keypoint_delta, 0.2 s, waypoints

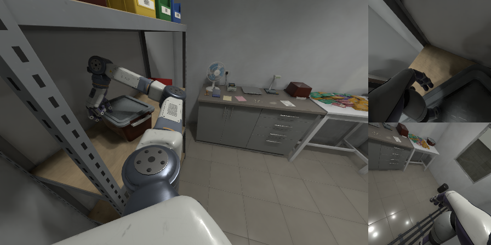R 362 93 86, 0 100 0, 94 0 34, 96, tips 15 -12 123, 21 106 124, 4 106 125, -13 107 122, -28 104 102. L -393 324 513, 9 97 21, 58 -22 78, 45, tips 15 -16 124, 23 -76 126, 6 -77 125, -10 -40 66, -21 -39 60. Base. Camera 464, 0 59 81, 100 0 0

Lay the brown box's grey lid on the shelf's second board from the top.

R500500501 L501501501494503491506497508t499494500i500506500m500505500r500500500l500500500 B500500500
